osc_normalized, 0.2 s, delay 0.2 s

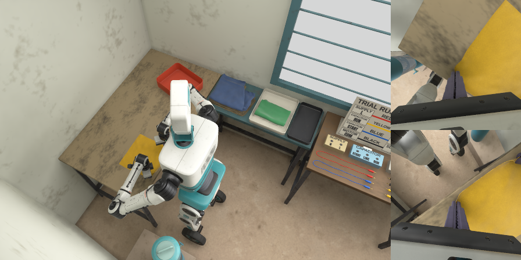R 309 -120 814, 2 2 -100, 72 70 3, 2. L 312 101 814, 2 -2 -100, 69 -72 3, 2. Base. Camera -357 589 2596, 27 -45 -85, -89 -46 -4

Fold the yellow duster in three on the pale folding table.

[0.012, 0.002, 0.064, -0.016, 0.017, -0.131, 1.00, 0.024, 0.002, 0.066, 0.010, 0.016, 0.127, 1.00, 0.000, 0.000, 0.000]
